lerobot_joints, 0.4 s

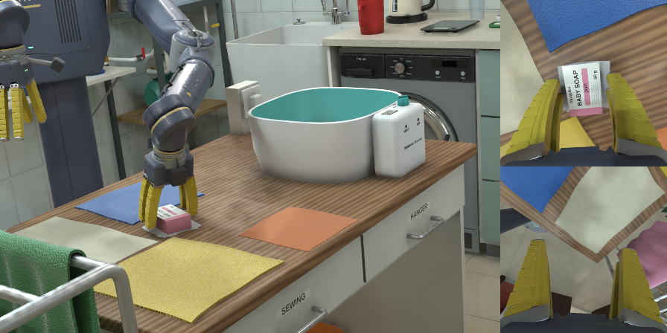R joints 80 31 -72 100 131 -130 49, 592 -140 236, 0 0 -100, 91 -42 0, 110. L joints 71 8 -80 39 123 -115 -100, 697 113 24, -30 -6 -95, -22 98 0, 77. Camera 2342 -215 634, -91 29 -30, 33 94 -10
{"right_j1.pos": 80.1, "right_j2.pos": 30.6, "right_j3.pos": -72.3, "right_j4.pos": 100.0, "right_j5.pos": 131.0, "right_j6.pos": -130.4, "right_j7.pos": 49.1, "right_grip.pos": 100, "left_j1.pos": 71.4, "left_j2.pos": 8.3, "left_j3.pos": -79.6, "left_j4.pos": 38.7, "left_j5.pos": 122.6, "left_j6.pos": -114.8, "left_j7.pos": -99.8, "left_grip.pos": 70}

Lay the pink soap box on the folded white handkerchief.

{"right_j1.pos": 80.1, "right_j2.pos": 30.6, "right_j3.pos": -72.3, "right_j4.pos": 100.0, "right_j5.pos": 131.0, "right_j6.pos": -130.4, "right_j7.pos": 49.2, "right_grip.pos": 100, "left_j1.pos": 77.6, "left_j2.pos": 7.1, "left_j3.pos": -79.9, "left_j4.pos": 34.9, "left_j5.pos": 129.4, "left_j6.pos": -122.1, "left_j7.pos": -97.7, "left_grip.pos": 69}
